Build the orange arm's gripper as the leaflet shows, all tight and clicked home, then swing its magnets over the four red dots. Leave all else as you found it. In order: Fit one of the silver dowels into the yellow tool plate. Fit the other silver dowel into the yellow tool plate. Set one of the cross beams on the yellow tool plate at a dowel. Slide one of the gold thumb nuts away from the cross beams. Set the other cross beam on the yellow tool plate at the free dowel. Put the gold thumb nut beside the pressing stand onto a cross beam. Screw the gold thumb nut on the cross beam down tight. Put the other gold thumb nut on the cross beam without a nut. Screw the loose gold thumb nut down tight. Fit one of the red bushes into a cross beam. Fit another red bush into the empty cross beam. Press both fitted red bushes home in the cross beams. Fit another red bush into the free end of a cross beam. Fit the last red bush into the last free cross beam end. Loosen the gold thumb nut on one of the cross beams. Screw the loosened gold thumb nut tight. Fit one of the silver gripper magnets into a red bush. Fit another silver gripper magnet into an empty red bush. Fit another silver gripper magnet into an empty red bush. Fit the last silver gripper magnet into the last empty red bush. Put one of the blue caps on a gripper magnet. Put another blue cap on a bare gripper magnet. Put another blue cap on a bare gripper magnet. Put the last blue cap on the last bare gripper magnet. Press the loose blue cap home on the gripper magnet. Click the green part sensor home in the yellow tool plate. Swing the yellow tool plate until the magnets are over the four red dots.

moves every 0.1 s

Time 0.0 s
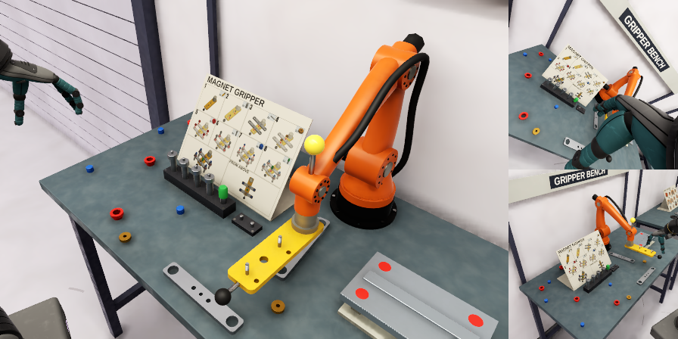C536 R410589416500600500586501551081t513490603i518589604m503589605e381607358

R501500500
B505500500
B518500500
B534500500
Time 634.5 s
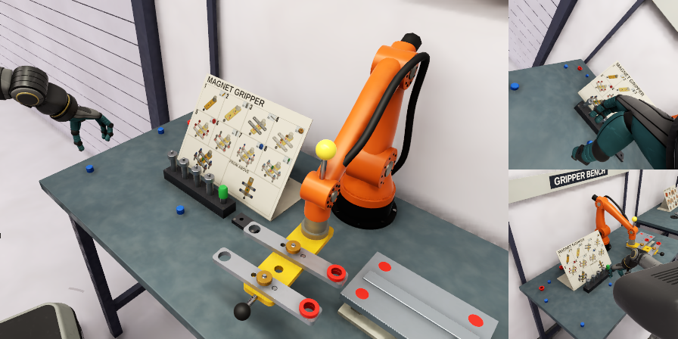C536 R402635466500600499564501577054t513506605i518573605m503572605e313580427

B478547500
B480542499
B482536500
B486530500
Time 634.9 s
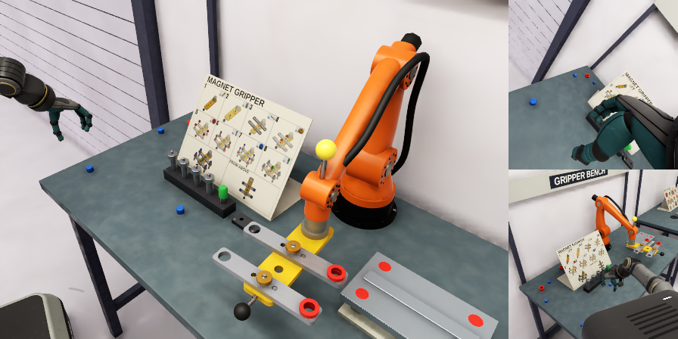C536 R386635476500600499564501576054t513506605i518573605m503572605e297580437

B489524500
B492518500
B495511500
B498505499
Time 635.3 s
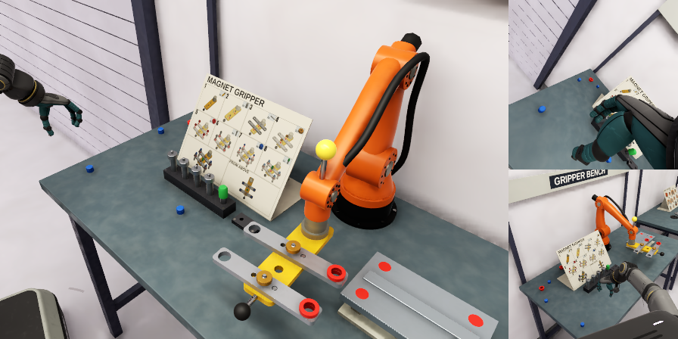C536 R379634481500600499564501577054t513506605i518573605m503572605e290580442

B501505495
B504510488
B508518479
B512527469
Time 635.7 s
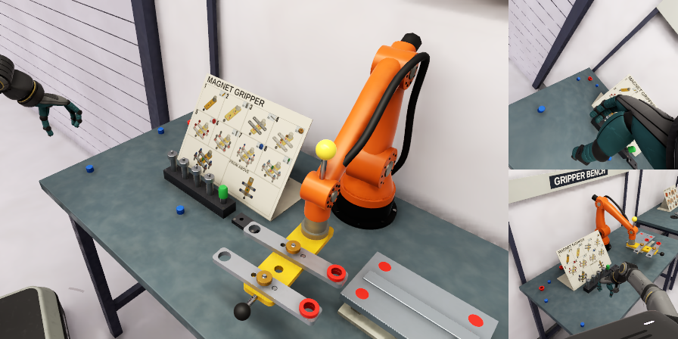C536 R379635481500600499567501574054t513506605i518573605m503572605e288580446

B515534461
B518541453
B521547446
B524552439
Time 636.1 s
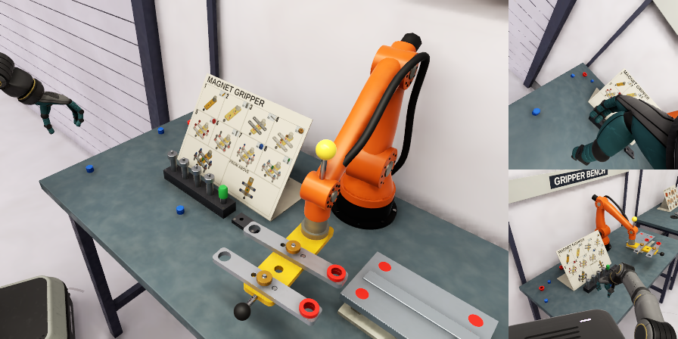C536 R379635483500600499574501567054t513506605i518573605m503572605e285580459

B526557433
B528561428
B530565425
B532567422
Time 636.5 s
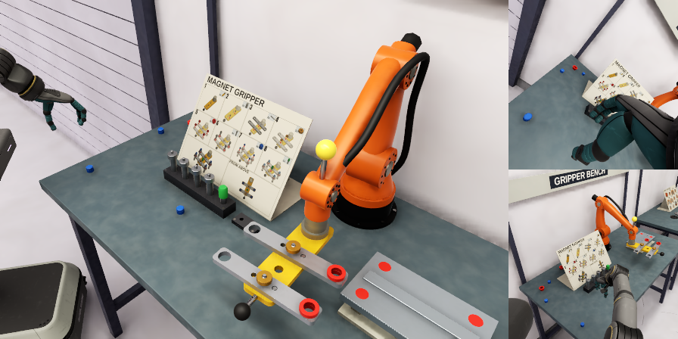C536 R380635486499600499587501549054t513506605i518573605m503572605e283580481

B533569419
B534569418
B533569419
B533568420
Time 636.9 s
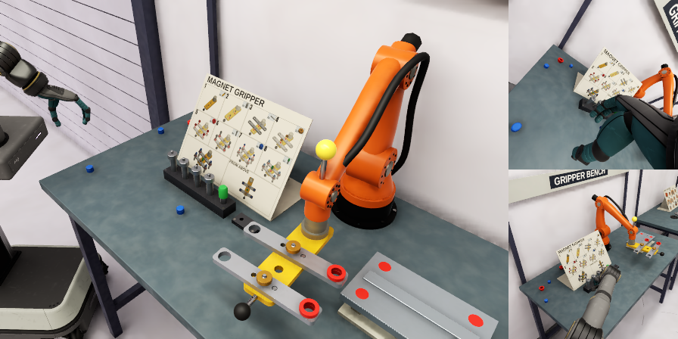C536 R382635489499600499596501528054t513506605i518573605m503572605e287580506

B532567422
B530564425
B528560429
B526556434
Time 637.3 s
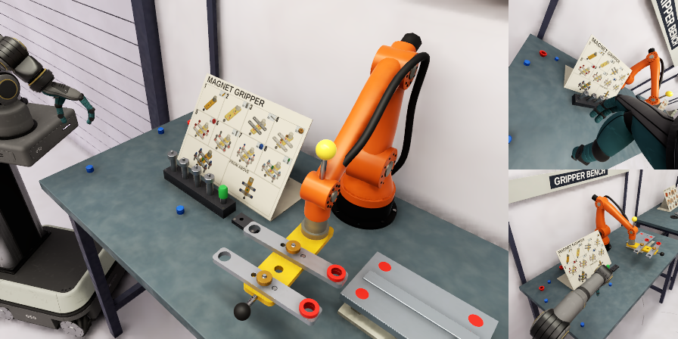C536 R385635492499600499600501508054t513506605i518573605m503572605e295580528

B524551440
B521546447
B517539455
B514533463
